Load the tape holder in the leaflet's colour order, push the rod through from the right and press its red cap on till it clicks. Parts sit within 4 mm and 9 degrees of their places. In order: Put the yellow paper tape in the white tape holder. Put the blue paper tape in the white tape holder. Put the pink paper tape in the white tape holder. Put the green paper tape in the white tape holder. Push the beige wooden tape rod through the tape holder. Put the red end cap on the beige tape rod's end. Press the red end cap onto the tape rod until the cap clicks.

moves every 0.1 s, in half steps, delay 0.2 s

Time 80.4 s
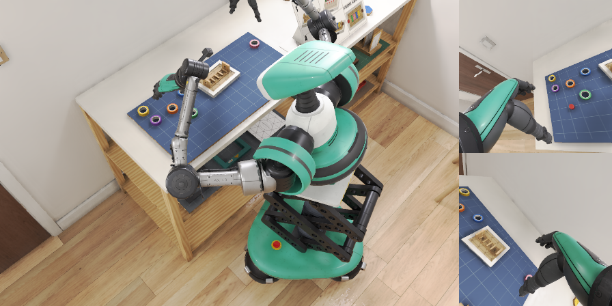C556 R513759584500600501412500548096t515488623i521606624m504606625r487607622l472604602e589773583 L452763483499600500587501451096t515512623i521394624m504394625r487393622l472396602e460769406

hold
E489497
E464489
E431479
E404470
E396468
E410472
E442482
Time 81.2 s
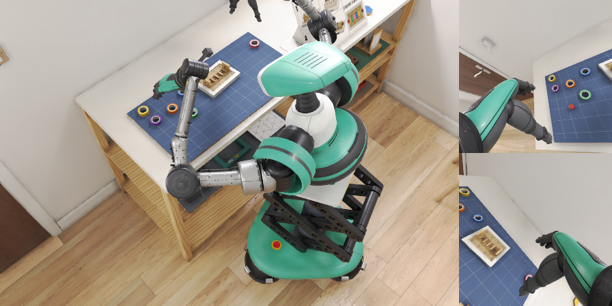C556 R513758584500600501412500548096t515488623i521606624m504606625r487607622l472604602e589773583 L452763483499600500587501451096t515512623i521394624m504394625r487393622l472396602e460769406

hold
hold
hold
hold
hold
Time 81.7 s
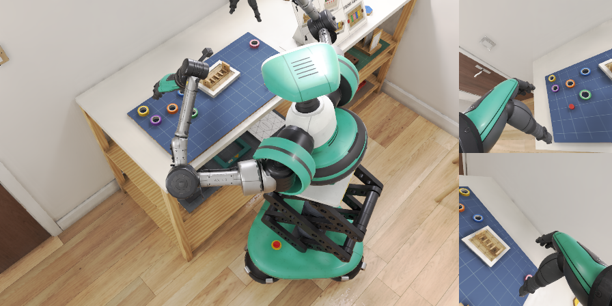C556 R513759584500600501412500548096t515488623i521606624m504606625r487607622l472604602e589773583 L452763483499600500587501451096t515512623i521394624m504394625r487393622l472396602e460769406

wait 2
Ri499500500m500492500r500498500
Ri497500500m500470494r500475500l501490505
Ri495500500m501447474r501445484l504460505
Ri495500500m502450454r502441458l507438483
Rm502471458r502463446l506449456
Rr501488463l503477457
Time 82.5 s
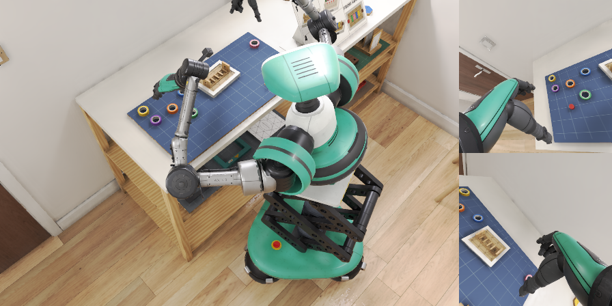C556 R513759584500600501412500548076t515488623i516605624m505552599r488551604l476561606e589773583 L452763483499600500587501451096t515512623i521394624m504394625r487393622l472396602e460769406

Rl500498475
Rm500500498r500501497l500500494
Rm500500499r501501499l501500498
Rl501500498
Rl500501497 Li499500500m500507500r500502500
Rl500500499 Li497500500m500533494r500520501l501508504
Rl500500499 Li495500500m501555473r501552487l503537506
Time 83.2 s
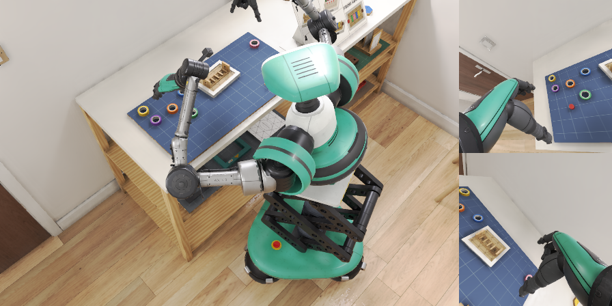C556 R513758584500600501412500548072t515488623i515605624m506544575r490541567l479538561e589773583 L452763483499600500587501451096t515512623i521394624m504394625r487393622l472396602e460769406

Li495500500m502550457r502562457l507561486
Lm502527461r502541447l506553460
Ll504526456
Lm500503492r501501488l500503474
Lm500500495r500500498l500500492
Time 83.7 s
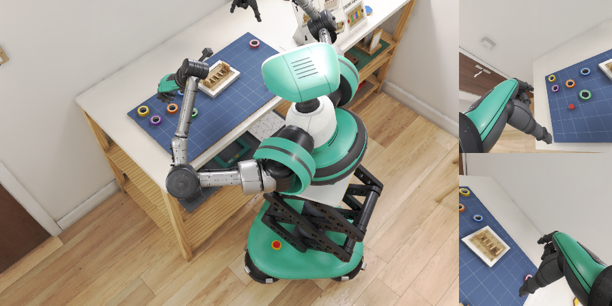C556 R513759584500600501412500548072t515488623i515605624m506544575r491541567l479539560e589773583 L452763483499600500587501451072t515512623i515395624m506456581r490460575l479461578e460769406

Lr500500498l501500498
Lr500499496l501500496
Lr500500498l500499497
Lr500500499l500500498
Ll500500499
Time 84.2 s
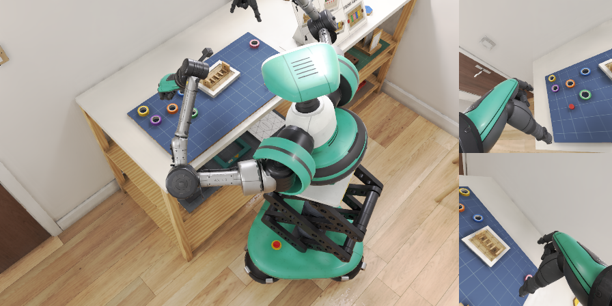C556 R513759584500600501412500548072t515488623i515605624m506544575r491541567l479539560e589773583 L452763483499600500587501451072t515512623i515395624m506456575r490460567l479461561e460769406

R500498490504498499500t500504501i500490502 L495502493t500496501i500510502
R496498463513494496500t500510502i500484502e500484500 L481506478502498498500t500490502i500516502e505498462
R490502431521492494500t500511501i500484501e496470501 L462510461504498499500t500489501i500516501e512494433
R480508405528488491500t500513500i500489500e482462501 L447514444507496497500t500487500i500511500e519492414
R470518395530486489500t500510500i500489500e462460497 L438516436509496495500t500490500i500504500e521506414
R459528395530486489500t500511500i500489500e446456495 L434516434509494495500t500498500i500503500e524516423
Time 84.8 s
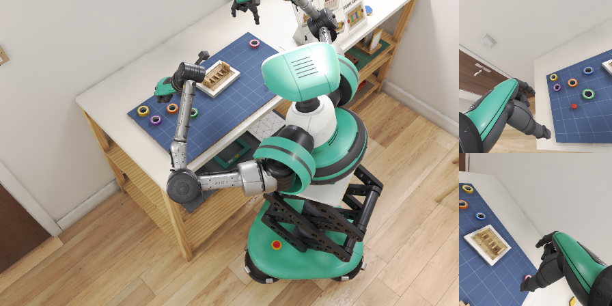C556 R511759573504599514410497543050t515500625i515587625m506544575r491541567l479539560e587768583 L445765477500600502588501453050t515500625i515413625m506456575r490460566l479461560e462768395

R452536402528488491500t500512500i500496500e437452489 L434518434509494497500t500486500i501517499m500500498r500499498l500500499e526518431
R447540406526488492500t500510500i500496500e432448484 L435518432509494497500t500497500i500501500m500501500r500500499l501500500e529516436
R445546407524488492500i501491499m500500499r500500499e429444477 L433520429509496497500t500497500e531512440
R445554409522488492500t500498500i500498500e426442469 L433520431509496495500m500500501r500500501l500500501e529508448
R444558415521490494500t500502500e426440461 L433520431509494495500e525510460
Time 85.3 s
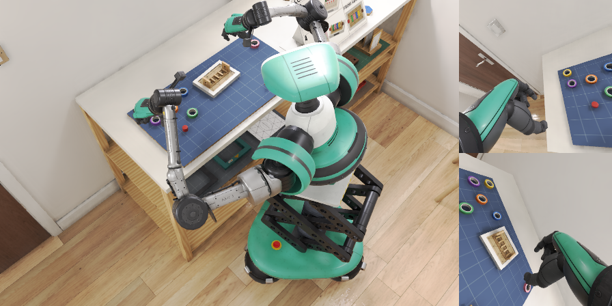C556 R500767551509592537406496533030t515515625i515577626m506544575r491541566l479539560e571756580 L430769461503600509590501457036t515489625i515421626m506457574r490460565l479461559e469772377

R440558423519490495500t500502500e425440450 L434518434509494497500
R438560426519492495500m500500501e419444439 L435518432507494497500
R437562428517492495500e412470436 L437518430507494497500
R437562430517492495500e408490431 L439518432509494497500
R435564430515492495500e407510427 L443518441507496497500
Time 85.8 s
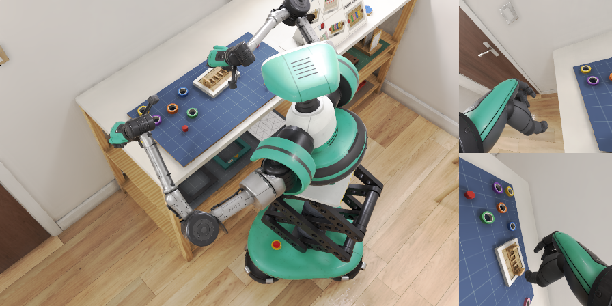C556 R485781530511583555403497524028t515517625i515576626m506544574r491540566l479539559e550742566 L413774444506598516592500461040t515490625i515416626m506456575r490460566l478461560e475773368

R433562429515492496500 L451512453506496499500
R433564431515492496500 L463508465504498499500
R434566434515492496500 L477504478502498500500
R432566433513492496500 L490500490
R432564433513492496500e441562421
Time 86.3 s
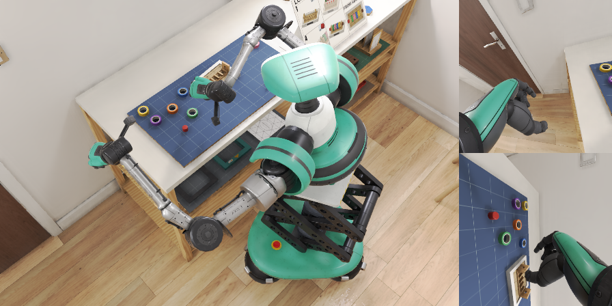C556 R468797513511573567402498518028t515517625i515576626m506544575r491540566l479539559e528746545 L401778432508597522593500463040t515490625i515416626m506456575r490460566l478461560e477774367

R438562438511492496500e449586432 L502498500500500500500
R450556449509494497500e461590443 L502500500
R463544465506496499500e477574459
R475526479504496499500e488550474
R489512492e495528491
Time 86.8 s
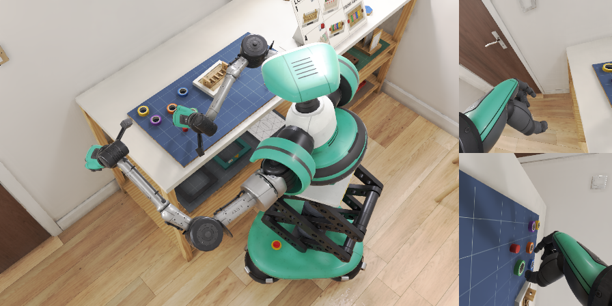C556 R452812498510565575401500513028t515517625i515576626m506544575r491540566l479539559e517763528 L400778431508597522593501464040t515490625i515416626m506456575r490460566l478461560e477774366

R498504498e498508498
Re500502502
hold
hold
E501500
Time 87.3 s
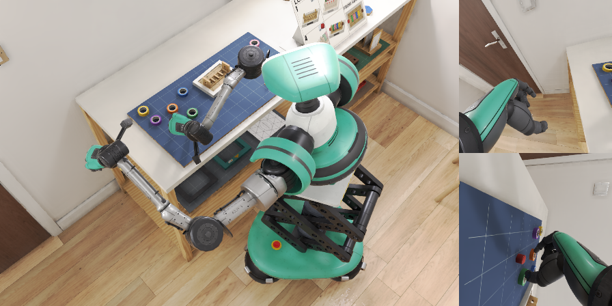C556 R450815496509564576401501511028t515517625i515576626m506544575r491540566l479539559e516767527 L400778431508597522593501464040t515490625i515416626m506456575r490460566l478461560e477774366

E511500
E533498
E565497
E598495
E627494
E648493
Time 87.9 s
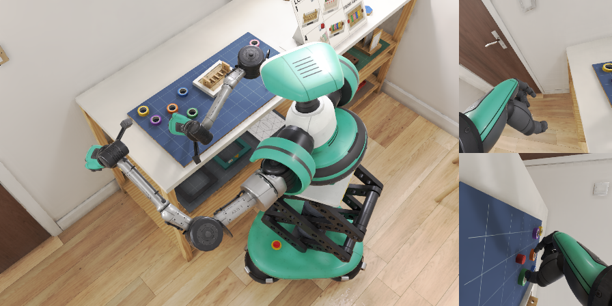C556 R450815496509564576401501511028t515517625i515576626m506544575r491540566l479539559e516767527 L400778431508597522593501464040t515490625i515416626m506456575r490460566l478461560e477774366

E661492
E663492
E654492
E636493
E609495
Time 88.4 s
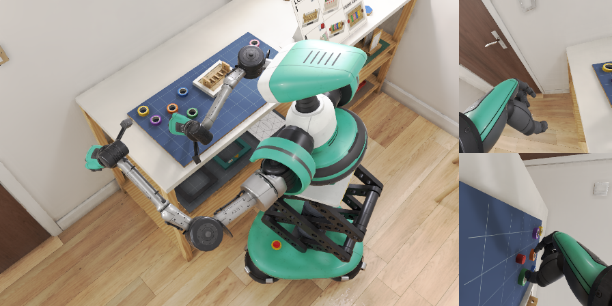C556 R450815496509564576401501511028t515517625i515576626m506544575r491540566l479539559e516767527 L400778431508597522593501464040t515490625i515416626m506456575r490460566l478461560e477774366

E575497
hold
hold
hold
hold
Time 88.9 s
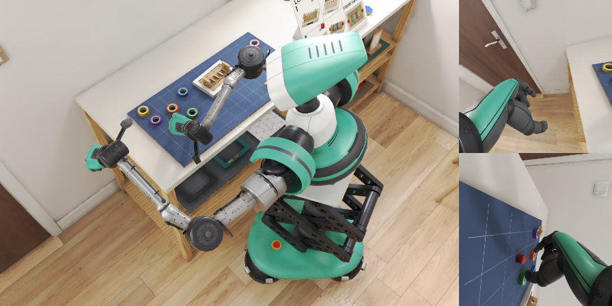C556 R450815496509564576401501511028t515517625i515576626m506544575r491540566l479539559e516767527 L400778431508597522593501464040t515490625i515416626m506456575r490460566l478461560e477774366

hold
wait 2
R502514500t500501500i500499500e500520502
R504528498t500511498i501490498m500500498l500501499e500536502
R506534500t500503500i500497500m500500499l500501500e500536502
R504528500t500509499i500492499
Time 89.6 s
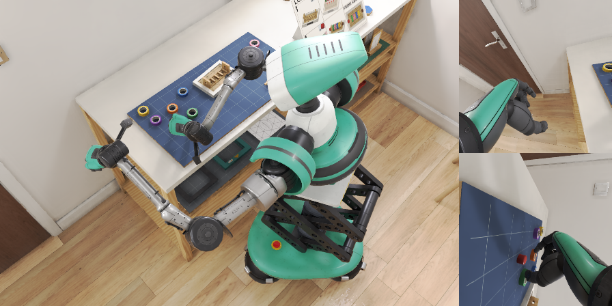C556 R451818496509564576401501511020t515523624i516571625m506544574r491541566l479539559e516770527 L400778431508597522593501464040t515490625i515416626m506456575r490460566l478461560e477774366

R502518502t499497501i499502501m500500501
R500508500500500502500t500497500
hold
hold
hold
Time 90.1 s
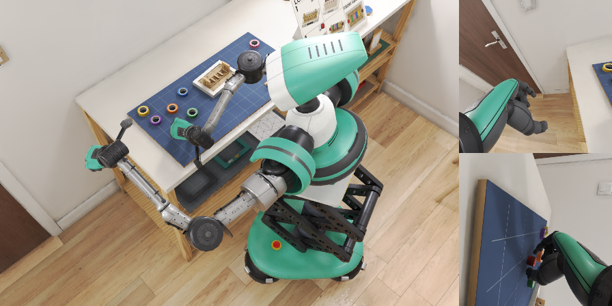C556 R451822496509564576401500511022t515521624i515572626m506543574r491541566l478540559e516773527 L400778431508597522593501464040t515490625i515416626m506456575r490460566l478461560e477774366

hold
R500500498t500505500i500494500
R498500498
R498500498t500505500i500493499
Rt500504500i500493499
Rt500503500
Rt499503500i500496500
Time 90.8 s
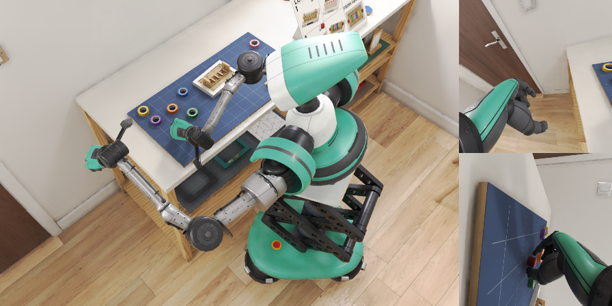C556 R450822496509564576401500511014t515526624i515566625m506543574r491541566l478540559e516773526 L400778431508597522593501464040t515490625i515416626m506456575r490460566l478461560e477774366

Rt500504500i501497500
Rt500504500i501496500
Ri500497499
Rt501505498i501495498m500500497r499500497l501500498
Rt501506498
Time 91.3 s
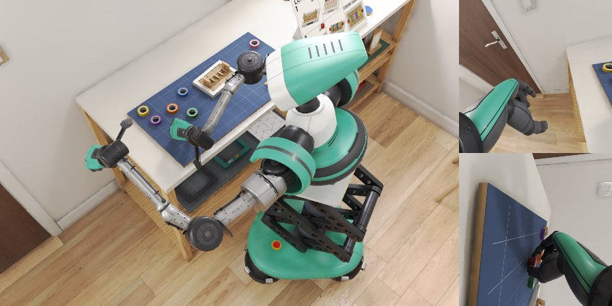C556 R450822496509564576401500511009t515529625i516561626m506543574r491541566l478540559e516773526 L400778431508597522593501464040t515490625i515416626m506456575r490460566l478461560e477774366

Rt501508498i501493498m500500497r500500497l501500497
Rm500500497r500500497
Ri500492498m500500497l500500498
Rt501508498i501492498m500500497r500500497l500500498
Rm500500497l500500498
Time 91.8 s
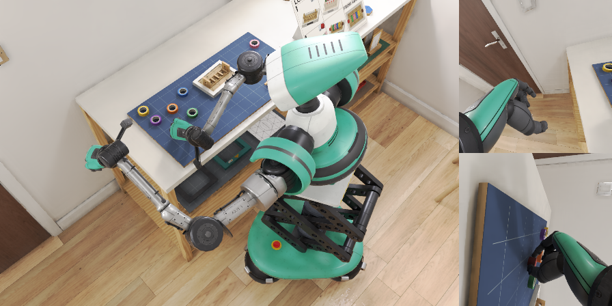C556 R450822496509564576401500511007t515530624i516561625m506544570r490540561l479540556e516773526 L400778431508597522593501464040t515490625i515416626m506456575r490460566l478461560e477774366

Ri501492498m500500497r500501497l500501498
R502494500t501509498m500500497l500501498
R502478502
R504456504500502500500m500501498r500501498l500501498
R514436514494504500500
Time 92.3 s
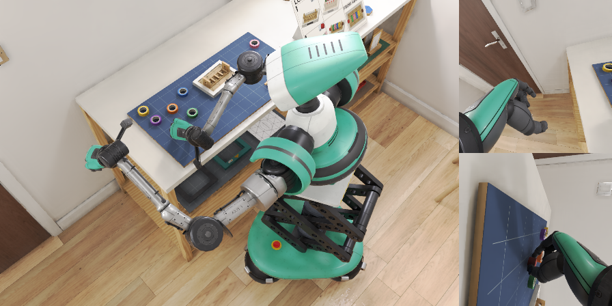C556 R451820496509564576401500511007t515530624i515560625m507544565r490541558l478541553e516772527 L400778431508597522593501464040t515490625i515416626m506456575r490460566l478461560e477774366

R526428524488506500500
R535428543482510502500i502490497m500500499r499501499
R543434553476512504500t501510497i502489496e531448574
R545444557476512504500t501512497i502488496e539432575
R541450551478512502500t501513496i502487495r500501500e541430561
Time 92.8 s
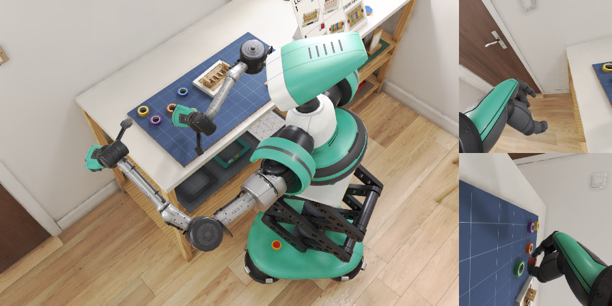C556 R456805502511571569401500516007t515530624i516560625m507545564r490542556l478542551e521763539 L400778431508597522593501464040t515490625i515416626m506456575r490460566l478461560e477774366

R529464536484510500500t501515496e535446543
R520472524488506500500e528454524 L500498500
R510488512
R504496506498502500500t502514496i502487496
hold
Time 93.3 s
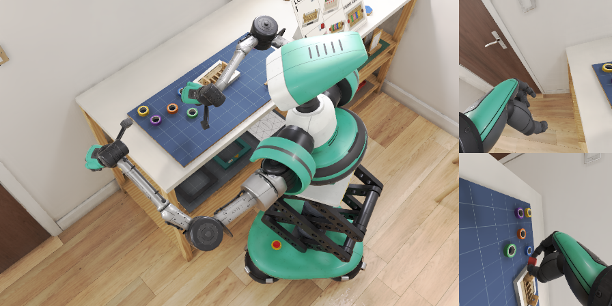C556 R465796511514581557403500523007t515531624i516560625m507545563r490543556l478542551e529750549 L400778431508597522593501464040t515490625i515416626m506456575r490460566l478461560e477774366

hold
Rt501507498i500493498m500500499 B500500499
Rt501505499i500494498m500500501 B498498493
Rr500500501l501500501 B493495480
R502498502r500499501 B488491465
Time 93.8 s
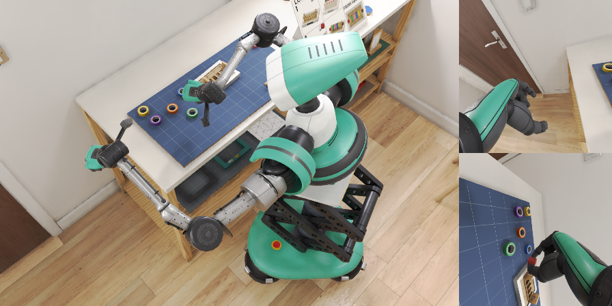C556 R465796512514581556403501524007t515530624i516560625m507545563r490543556l478542551e530750550 L400778431508597522593501464040t515490625i515416626m506456575r490460566l478461560e477774367

Rt501507498m500500501r500499501 B483488451
B479486440
B476484431
B474483425
B473483423
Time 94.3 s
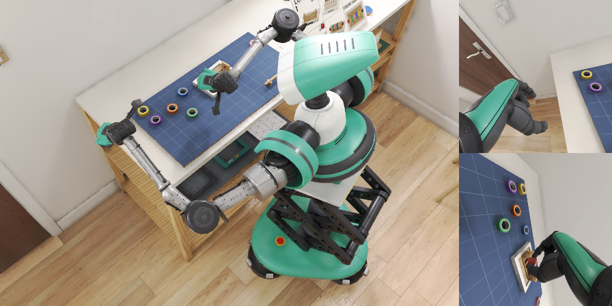C556 R486796530523581553408501539007t516530624i516560625m507545564r490542557l479542552e559750558 L409778461511597520586501449040t515490625i515416626m506456575r490460566l478461560e474774388

B473483423
B475483428
B478485435
B482487446
B486490458
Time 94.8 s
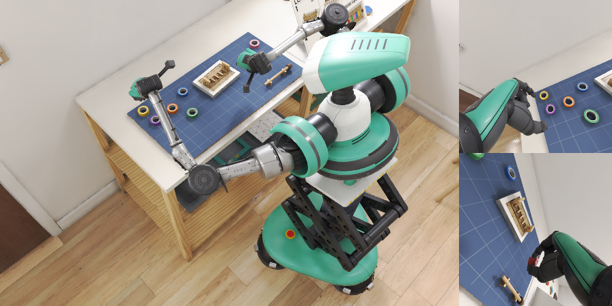C556 R526796552536581545421500562007t516530624i516560625m507545564r490542557l479542552e603750560 L433778505516597517570501429040t515490625i515416626m506456575r490460566l478461560e477774417

B491493473
B496497487
hold
hold
hold
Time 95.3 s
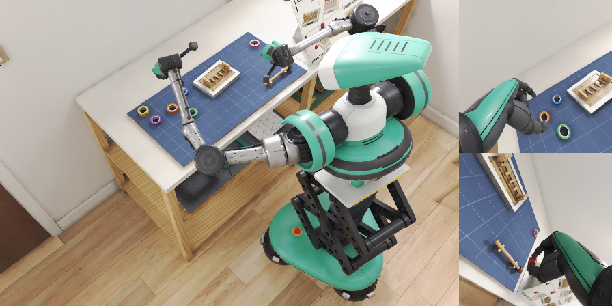C556 R544796558541582541429500570007t516530624i516560625m507545564r490542557l479542552e618750558 L447778522518597515562501421040t515490625i515416626m506456575r490460566l478461560e480774427

hold
R527488507498502504500e532476507 L485516497502498496500
R553478516495506507500e561452509 L460538495508494493500e500502493
R579468526492508509500i501493498m500500501r500500501e592450516 L438560492512492489500e504512484
R596464528490510510500t500508498i501491497m499500500r500501500e609472521 L428570491517490486500
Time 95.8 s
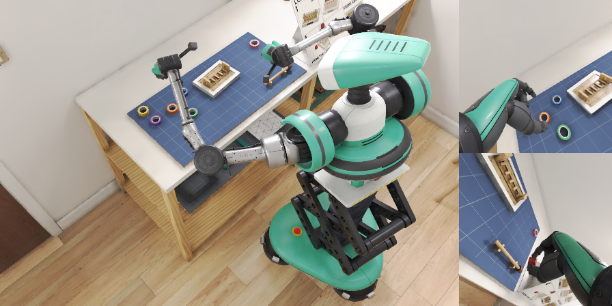C556 R547795559540582540429500571007t516530624i516560625m507545564r490542557l479542552e624745559 L444780522519597516562500422040t515490625i515416626m506456575r490460566l478461560e480774426

R605464530489510513500t500510498i501490497m500500499r500501499e620492521 L422578492516490484500
R606462532489512513500t501511497i502489496l500500499 L420576493516490484500
R606460532488512511500t501513497i502488496 L420576493517490486500
R606460532488512511500t501514496i502487495 L422576492517488486500
R607462534488512511500i501493498m500501499r500500499 L424570493515488487500
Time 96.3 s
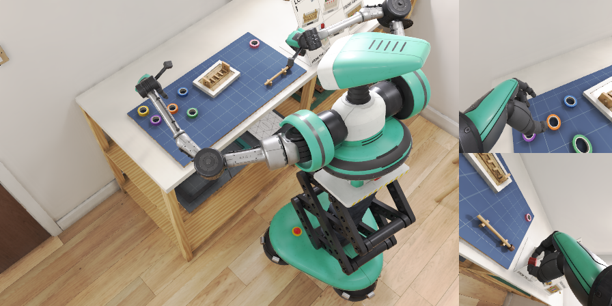C556 R571786565533589530436498576005t515531624i516559625m507544564r490543557l478542552e654743562 L425798521531590530569501427040t515490625i515415626m506456575r490460566l478461560e480779428

R610464536488512511500t500506498i501495499 L433562495514490488500
R474508492502496496500t499497502i499505503m499499511r500497510l501497508 L520482502498502504500
Rt499498502i499503503 L547456505492506509500
Rt499500502i499501502 L527474499
Rt500503501i500497501
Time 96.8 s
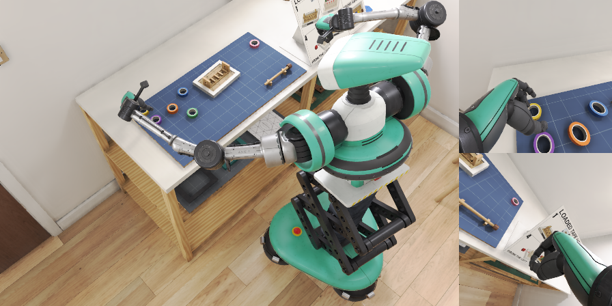C556 R582783567530592525438499578000t515538624i516554625m506543572r490540564l479539557e663745561 L418805520534587537572502430040t515490625i515415626m506456575r490460566l478461560e480782431

Rt500504500i501496499
Rt500502499
Rt501508497i502492497m500500499r500501498l500501499
Rt501513495i502487495m501500497r500500497l500500498
Rt501515495i502485494r500500497l501500497
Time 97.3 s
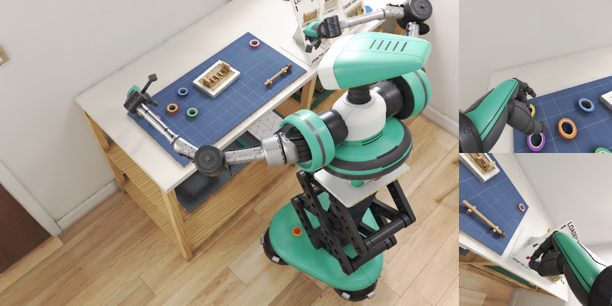C556 R582783567530592525438498579000t515540624i517552625m506544574r490540566l479539559e664745561 L418806520534587536571501430040t515490625i515415626m506456575r490460566l478461560e480782432

Rm500500497r500500497l501500497 E498501
Rm500500497r500500497 E483510
Rt502513495m500500497r500500497l500500498 E454529
Rm500500497r500500497l500500498 E418551
Rm500500497l500501498 E387571
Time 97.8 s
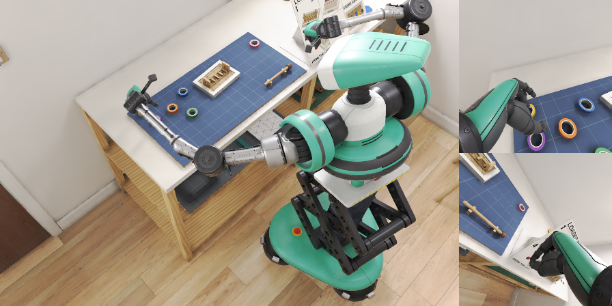C556 R582783567530592525438498579000t514541624i517551625m506544569r490540561l479539555e664745561 L418806520534587536571501430040t515490625i515415626m506456575r490460566l478461560e480782432

Rm500500497r500501497l500501498 E367583
Rm500500497l500501498 E364586
Rm500500497 E377578
Rm500501498r499501499l500501499 E405560
Rl500501499 E442536
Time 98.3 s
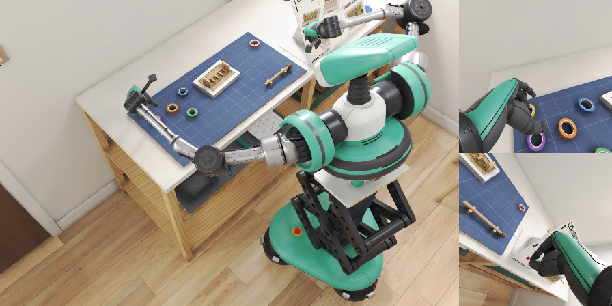C556 R582783567530592525438498579000t514541624i517551625m506544565r490541557l479540552e663745561 L418806520534587536571501430040t515490625i515415626m506456575r490460566l478461560e480782432

Rm500501499r500501499l500501499
Rr500501499
Rr500502499
hold
hold
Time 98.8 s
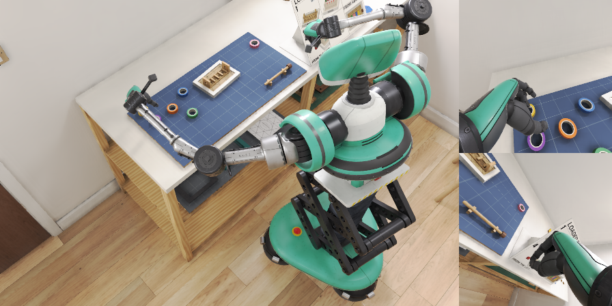C556 R582783567530592526438498579000t514541624i517551625m506545563r490542556l478542551e663745561 L418806520534587536571501430040t515490625i515415626m506456575r490460566l478461560e480782432

hold
R523490506499504504500i502487495e530500493 L526490504502508498500t500497500i500503500
R547482512497506506500t502503498i501497498m500499503r500499502l500499501e559502485 L555482509502518498500t500496500i500504500
R574474518492508509500t501487501i499514501m500499506r500498506l501498505 L585472514504526499500t500495500i500504500
R588468521490508511500t500477501i498525501m500499510r500499506l501497506 L601464515509532497500i500505500
R595468524490510511500t500478501i498523501r500499504l501499507 L609470516511534498500t500497500i500505500
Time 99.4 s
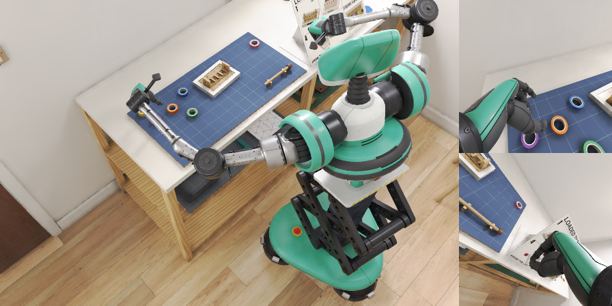C556 R590780570527594523441498581000t515539624i517553625m506544566r490542558l478540552e673746558 L427803522539586534564502423034t515487625i515419626m506456575r490460566l478461560e480781428

R593466523492510511500m500500505r500500502 L611476516511536498500t500501500i500501500
R586468522492510509500i500504499r500500502 L613482517511534498500t500490498i501511498m500500498r500500499l500500499e505488468
R574472520493508507500r500500502l500500501 L615482517512534498500t500499500i500501500m500500499r500501500e505484472
R556478515493506505500r500500502 L615486513512534498500t500493499i500507499r500500499
R539484510495504503500 L616492509512534498500t500503501i500496501m500500501r500500501l501500500
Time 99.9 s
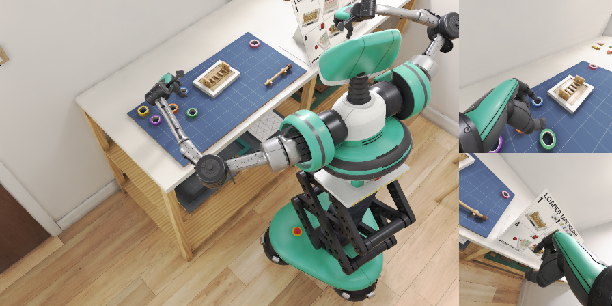C556 R612772575520597513448499585028t515517625i515576625m506544574r490541564l479539559e695756548 L456797526548583529538509408023t515480624i516428625m506456573r490460566l478461559e482779419

R519492505498502502500r500499501 L614500507512532498500t500502500i500497500
Rr500499501 L612504506513532496500
L614504507511532496500
L615502505511532496500
L617502503509532495500
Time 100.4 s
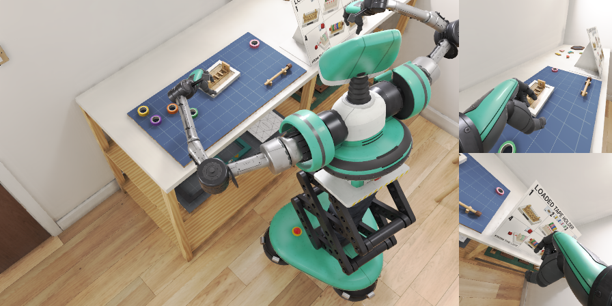C556 R617770576518598511449500586028t515517625i515576625m506544574r490540566l479539559e699757545 L486796527557579522511519402028t515483624i515424625m506456574r490460567l479461559e483777414

R500500500 L615502503509532495500
L613506500509532495500
L610510498507532493500
L612514494507530493500
L612514494507530493500e498528524
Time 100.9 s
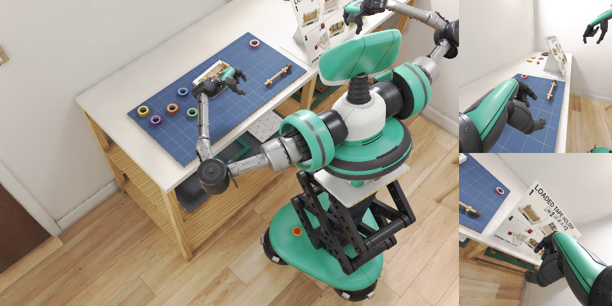C556 R617770576518598511449500586028t515517625i515576625m506544574r490540566l479539559e698757545 L518798527565575509482527405028t515483624i515424625m506456574r490460567l479461559e483782417

L615514493507528493500e500532535
L615514493505528493500e502540539
L616516487505528495500
L614518484507526495500
L612524482507524497500
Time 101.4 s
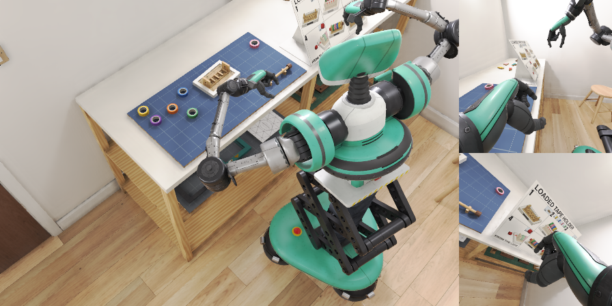C556 R617770576518598511449500586028t515517625i515576625m506544574r490540566l479539559e698757545 L545801524570572497463533413028t515483624i515424625m506456574r490460567l479461559e483792426

L609530479507524497500
L607536475506522499500
L606542471506520499500
L598552470506518503500e516536529
L588564468505516505500e516532525
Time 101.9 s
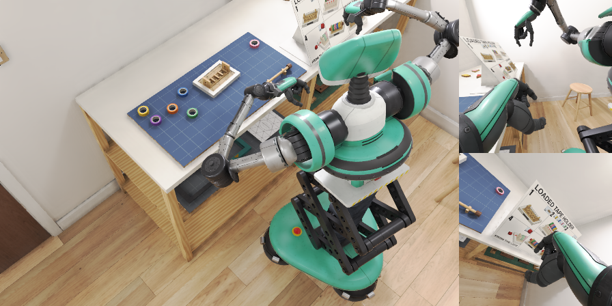C556 R617770576518598511449500586028t515517625i515576625m506544574r490540566l479539559e698757545 L573810518569571486446538425028t515483624i515424625m506456574r490460567l479461559e487804436

L579574466505512507500
L571584465505510509500
L556592465502510511500
L544600467502508512500
L532606469502506514500
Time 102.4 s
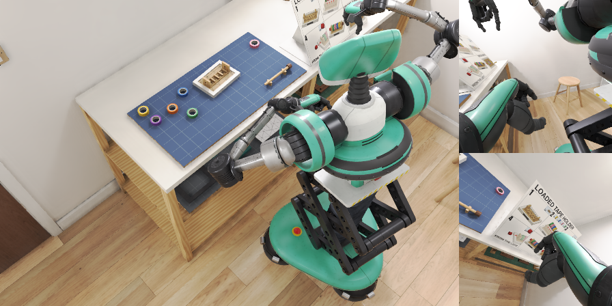C556 R617770576518598511449500586028t515517625i515576625m506544574r490540566l479539559e698757545 L594833508562576480434536434028t515483624i515424625m506456574r490460567l479461559e492813440

L521610471502504514500
L511610471499504516500
L503610472497504516500
L496610475497506516500
L491610478499506518500e512514500
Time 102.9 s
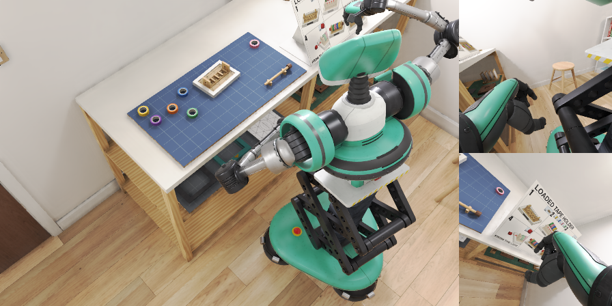C556 R617770576518598511449500586028t515517625i515576625m506544574r490540566l479539559e698757545 L598858501552583478428528436028t515483624i515424625m506456574r490460567l479461559e498819437

L485610477499506520500
L479608478497504520500
L478610476497504520500
L475610478497504518500
L473610481497500516500
